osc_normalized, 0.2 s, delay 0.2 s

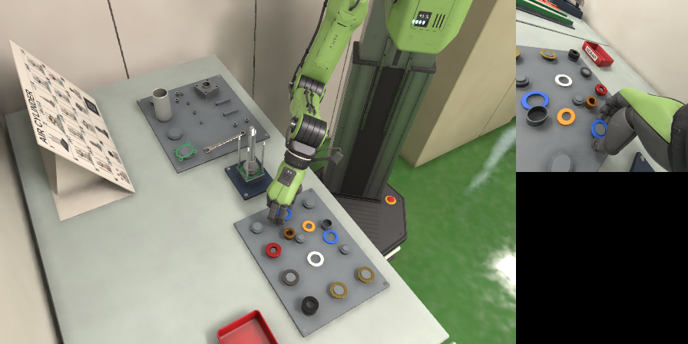R 509 -277 18, 0 0 -100, 91 -42 0, 34, tips 15 23 124, 24 71 125, 6 72 125, -10 41 62. Base. Camera 1102 -273 881, -63 -8 -77, -16 99 3

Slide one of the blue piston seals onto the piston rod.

[-0.002, 0.002, 0.100, 0.000, 0.000, 0.000, 0.60, 0.000, 0.000, 0.000, 0.000, 0.000, 0.000, 0.000, 0.000, 0.000, 0.000, 0.000, 0.000, 0.000, 0.000, 0.000]
